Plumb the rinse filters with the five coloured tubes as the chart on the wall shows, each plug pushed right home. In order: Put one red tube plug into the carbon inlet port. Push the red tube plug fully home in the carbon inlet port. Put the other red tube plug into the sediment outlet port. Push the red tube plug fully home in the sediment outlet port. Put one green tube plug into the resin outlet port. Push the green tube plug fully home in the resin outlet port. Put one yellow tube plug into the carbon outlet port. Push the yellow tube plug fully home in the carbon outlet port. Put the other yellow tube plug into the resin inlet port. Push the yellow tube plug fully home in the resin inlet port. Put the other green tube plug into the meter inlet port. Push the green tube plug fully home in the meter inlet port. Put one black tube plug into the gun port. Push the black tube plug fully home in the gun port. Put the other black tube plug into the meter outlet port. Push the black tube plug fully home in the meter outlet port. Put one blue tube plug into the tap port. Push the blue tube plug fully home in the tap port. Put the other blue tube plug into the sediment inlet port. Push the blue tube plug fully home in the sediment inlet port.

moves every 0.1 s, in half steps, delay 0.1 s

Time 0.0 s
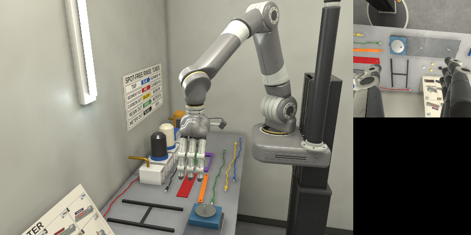C517 R512609459500600500475500403152t500408676i530590678m500590678r470590678e579491514

hold
B505500500
B518500500
B531500500
B536500500
B529500500
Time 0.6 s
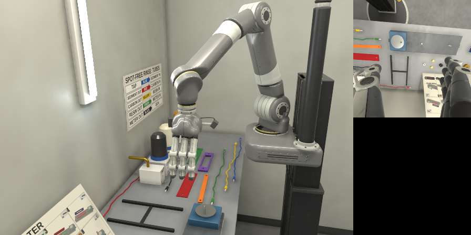C517 R503609461500600500475500403152t500408676i530590678m500590678r470590678e572491516

B515500500
hold
hold
hold
hold
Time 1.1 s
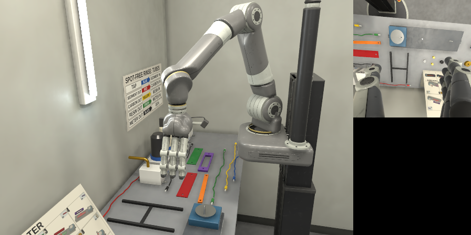C517 R498608463500600500475500403152t500408676i530590678m500590678r470590678e565491518

Ri500502499r500502499
Ri500510495r500510495
Ri500520490r500520490
Ri500523487r500523487
Ri500524484r500524484
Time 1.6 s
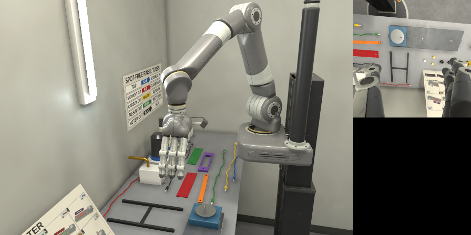C517 R498609463500600500475500403152t500408676i530604672m500590678r470604672e565491518

hold
Ri500510492r500510492
hold
hold
R483516509500488500500t500505500m500495500
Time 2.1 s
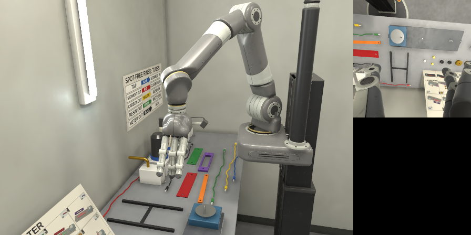C517 R498609463500600500475500403152t500407676i530625657m500590678r470625657e565491518

R461538519498476498500
R442558530496464498500t500504500m500496500
R430570537496454498500t500504500m500497500
R426576539496448498500t500506502i500498501m500490503r500498501
R424578539496446500500t500502500i500499500m500498500r500499500
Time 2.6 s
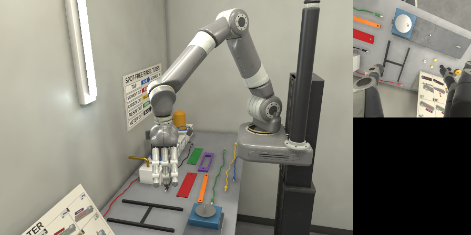C517 R485622470503600498506498400146t500414676i530625657m500583679r470625657e552496518

R422580539494448500500t500506502i500499501m500489503r500499501
R422582539494448500500t500516503i500495504m500474503r500495504
R418580539496448500500t500501500i500500501m500498500r500500501
R416578538496448500500t500495497i500502498m500512496r500502498
R422578537494448500500t500491497
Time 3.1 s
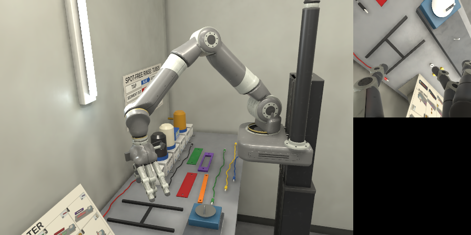C517 R463645480506600496555493416122t500423679i530622659m500568682r470622659e527512522

R428580537494448500500i500502498r500502498
R430580539496450500500m500504499
R430578535496456500500
R432568533496468502500
R440554528498480502500
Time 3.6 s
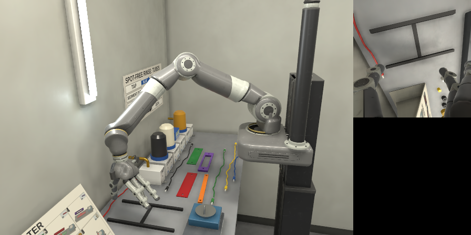C517 R444667491510599495586489450143t500416676i530624657m500583678r470624657e508536529

R457536519500490502500
R473522510
R484510503
R492504501
R498502500
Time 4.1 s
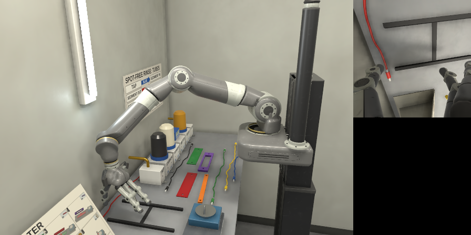C517 R435674495510599496589489456144t500415676i530625657m500583678r470625657e502549530

hold
hold
R498518500
R494536500
R496538500
R498528500
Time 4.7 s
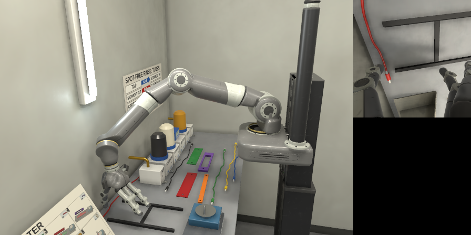C517 R434678495510599496589489456144t500415676i530625657m500583678r470625657e500553530

R500514502
hold
hold
hold
R500502500
R500506500
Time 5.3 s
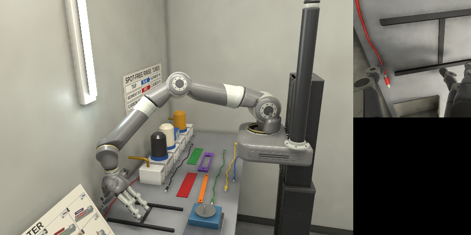C517 R434682495510599496589489456144t500415676i530625657m500583678r470625657e500556530

R500508500
R500508500
R500508500
R500510500
R500510500
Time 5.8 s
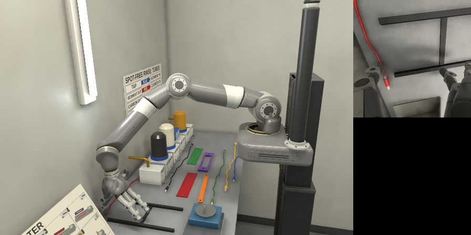C517 R433684495510599496589489456144t500415676i530625657m500583678r470625657e499557530

R500500500
R502498500
hold
hold
hold
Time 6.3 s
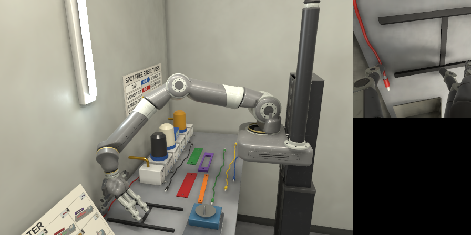C517 R433685495509599496589490456144t500415676i530625657m500583678r470625657e499557529

hold
hold
hold
R502502500498500500500
R503502508
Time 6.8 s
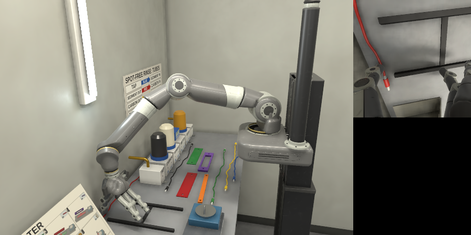C517 R433685495509599496589490456144t500415676i530625657m500583678r470625657e499557529

R505502516
R510502531
R515502545
R518502555500500498500t500501500
R518502555
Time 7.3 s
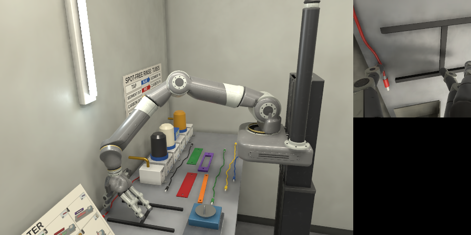C517 R436685501509600495589490456144t500415676i530625657m500583678r470625657e500554534

R515502545
R512502533
R507502522
hold
hold
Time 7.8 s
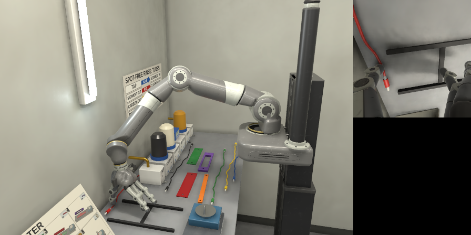C517 R439685511509599495590490457144t500415676i530625657m500583678r470625657e501551541

hold
R500476498
R496450494500498498500
R485442483500488500500
R476454470500480502500
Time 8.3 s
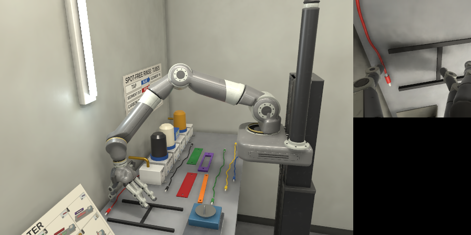C517 R439680511509599495590490457144t500416676i530625657m500583678r470625657e503547541

R474476468500480502500
R480496475500486500500
R489504487500492500500
hold
hold
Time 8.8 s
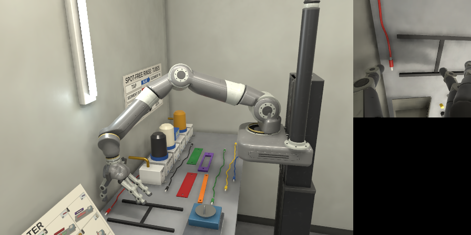C517 R433674505509600497595491471144t500416676i530625657m500583678r470625657e502548537

hold
R494520496
R488540493
R491542493
R496532496
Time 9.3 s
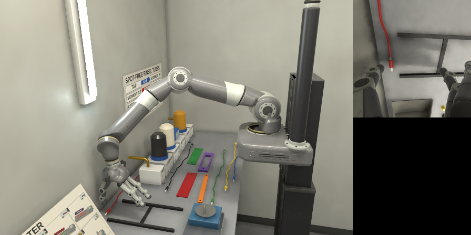C517 R432678504509600497595490471144t500416676i530625657m500583678r470625657e500553536

R500526500
R502522500
R512514495
R524506492
R530500492
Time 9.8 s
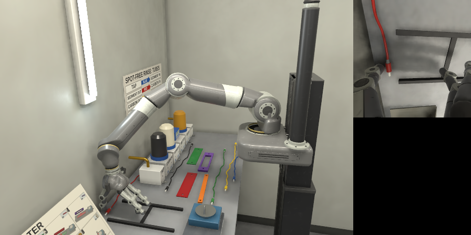C517 R432685503509600497595491471144t500416676i530625657m500583678r470625657e499557535

R532498492
R533498490
R531498490
R526486492
R518476495
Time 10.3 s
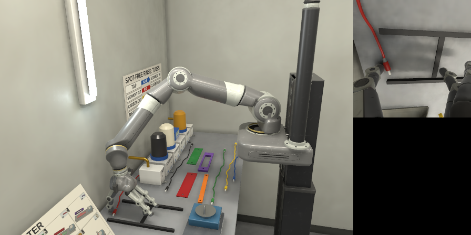C517 R441685501508600497595491471144t500416676i530625657m500583678r470625657e501551535

R508470497
R502472500
R498482500
R498494500
R500498500
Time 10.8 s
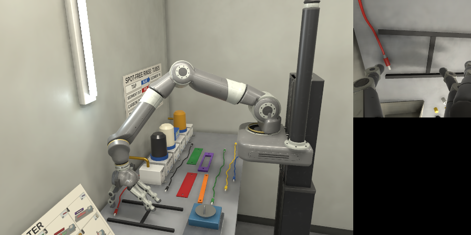C517 R443679500508600497595491471144t500416676i530625657m500583678r470625657e503545536

R500498500
hold
hold
R494500502500494502500t500504500m500495500
R486500507500488502500t500512500m500488500
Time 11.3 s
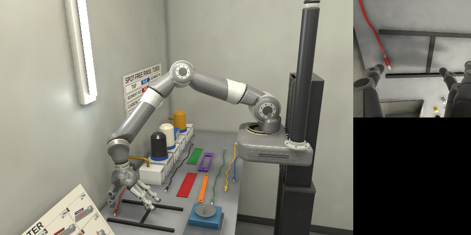C517 R443678500509600497595491471144t500416676i530625657m500583678r470625657e503545536

R482502507498488502500m500488500
R482504507498488502500t500509500m500488500
R485504509498488502500t500505500m500488500
R485502509498488502500t500505500m500488500
R485502509498488502500t500506500m500488500
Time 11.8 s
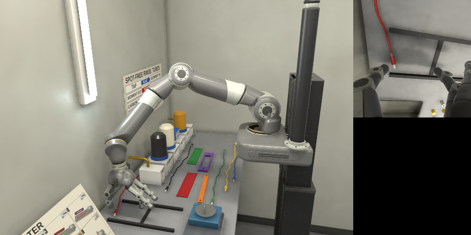C517 R439679502507600496598492482114t500428676i530625657m500566678r470625657e502548537

R482502507498488502500t500508500m500488500
R482502505498488502500t500509499m500488499
R484500505498488502500t500509500m500488494
R484500507498486502500t500509500m500488488
R486502507498486502500t500509500m500487484
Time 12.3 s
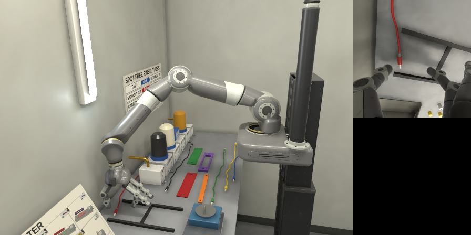C517 R434679504506600495600494494085t500438676i530625657m500546676r470625657e501551539

R484504505498488502500t500510500m500489488e495518516
R484504505500488502500t500510498m500489494e494528530
R484504505500488502500t500512491m500490498e495534540
R484502507498490502500t500512487m500494500e497536544
R490500505t500512484m500495500e498526532
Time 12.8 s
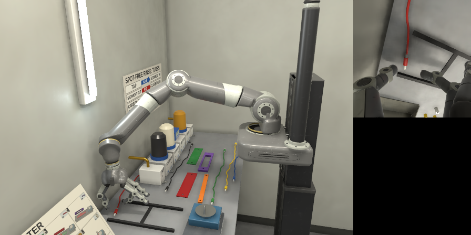C517 R430680505505600495600495507051t500453674i530625657m500528660r470625657e500557545

R496498502t500511489e499512516
Rt500508494
Rt500506499
R500502500t500505501
Rt500506501
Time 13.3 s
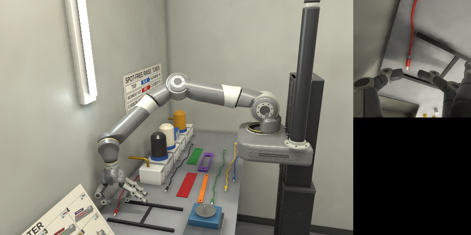C517 R429680506504600495599496509030t500469657i530625657m500523660r470625657e499561550

R500496500t500502500
R504478498500512500500t500498504m500504503
R508460497500524500500t500489509m500513508
R502458500500524500500t500484511m500518511
R496468504500518500500m500515508
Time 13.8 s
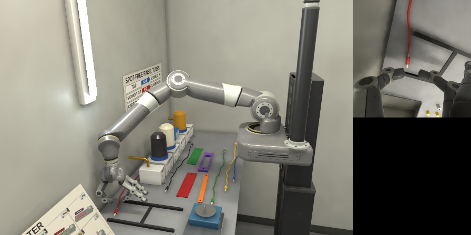C517 R429676506504600494600496500034t500469662i530625657m500527664r470625657e501557550

R494482502500510500500
R498494500
Rt500496501
Rt500499499
R504498500t500501498
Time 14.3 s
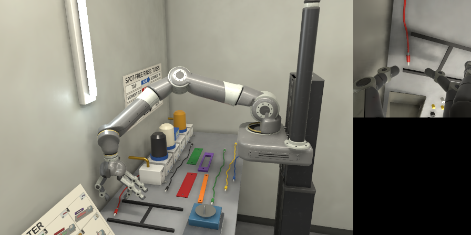C517 R429671506503600494600496491063t500455671i530625657m500542672r470625657e502554550

R524486494t500501498
R545472489t500500499
R555458484
R547450485
R520454495
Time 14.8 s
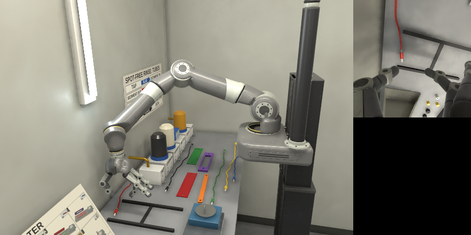C517 R437666504503600494600497491063t500455669i530625657m500542672r470625657e505545552

R494466502
R490484505
R496496500
R500500500
hold
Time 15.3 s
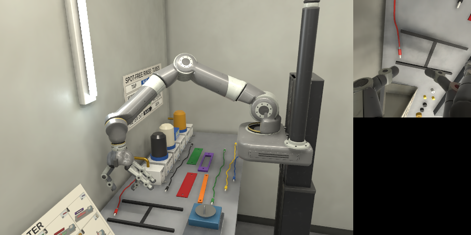C517 R438658503503600494600496492063t500455669i530625657m500542672r470625657e508540553

R502498500
R514486497
R526470492
R533456490
R535452490
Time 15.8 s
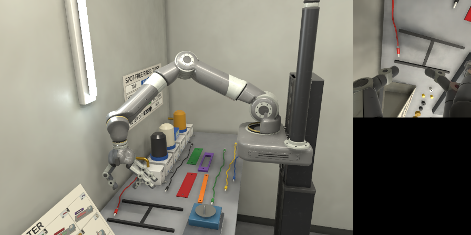C517 R441655502503600494600497492063t500455669i530625657m500542672r470625657e510536553

R528460492
R520472495
R510488497
hold
hold
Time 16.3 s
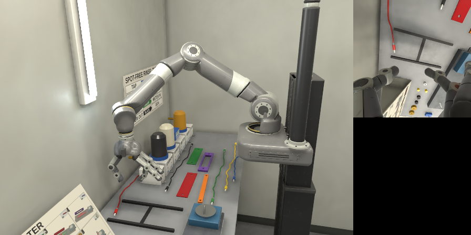C517 R448646500503600494600497492063t500455669i530625657m500542672r470625657e515528554

hold
R488526507500500498500
R475558512502500498500
R459588515504502496500
R451602515504502496500e449594483
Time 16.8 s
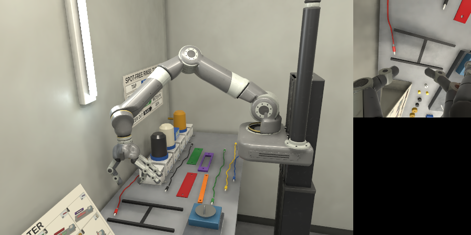C517 R445652502504600495600495491063t500455669i530625657m500542672r470625657e511533553

R451604517504502496500e453600481
R455596519504502498500e463590478
R469578514504500500500e475570482
R485562511
R492546507
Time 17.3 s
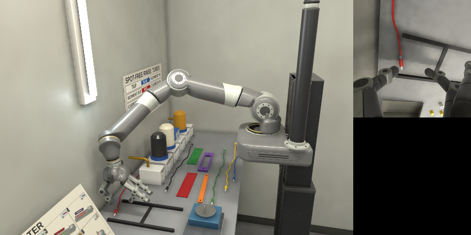C517 R433678506509600498599490490063t500455669i530625657m500542672r470625657e500558548

R496534504
R504524502
R512518501500500500500
R518508501
R524500500
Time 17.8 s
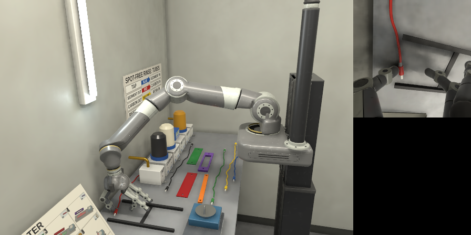C517 R433688507509600498599491490064t500455669i530625657m500542672r470625657e499564547

R522488503
R516480503
R504472500
R498470498
R496478500
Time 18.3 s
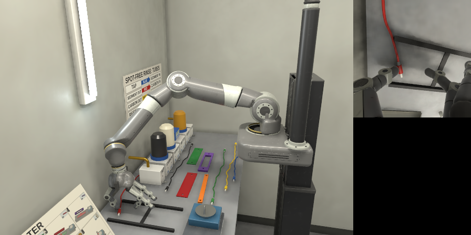C517 R438685507509600498599491490064t500455669i530625657m500542672r470625657e500558550

R498488500
hold
hold
hold
R492500503498494500500t500505495m500492488
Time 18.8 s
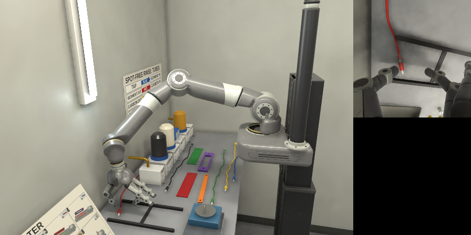C517 R437681507509600498599491490064t500455669i530625657m500542672r470625657e501556549

R484498503496488502500t500513488m500488488
R480498503496484502500m500489491
R480498501496484502500t500508493m500490497
R482498501494486502500m500494500
R486498503496488502500t500502500m500495500
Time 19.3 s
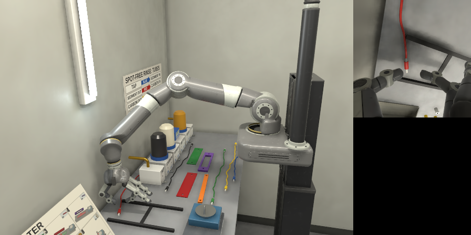C517 R433681508508600496600492501038t500468658i530625657m500529660r470625657e500559550

R490498503t500502501m500497500
R496498500498498500500t500505502
Rt500505500i500499501m500497499r500499501
R500500502500500500500t500508497i500495504m500490495r500495504
Rt500500499i500500501m500498500r500500501
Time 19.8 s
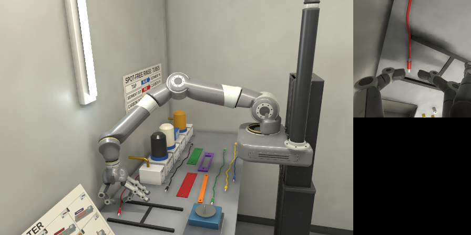C517 R431680508508600494600493507026t500473658i530624657m500522660r470624657e500560551

R500500498t500504498i500497503m500493497r500497503
R500502500t500500502i500503498m500505503r500503498
R498520504500500498500e493536514
R495540508500502494500e492568525
R497548508e491568519
